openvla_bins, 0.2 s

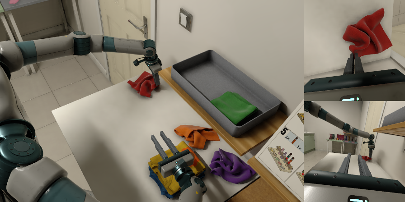R 25 146 1087, -46 -62 63, 89 -33 32, 30. L 31 -108 1545, 17 61 77, -43 -66 62, 5. Base. Camera 1115, 0 -69 -73

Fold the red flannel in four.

128 128 128 128 128 128 60 120 117 113 130 123 119 14 128 128 128
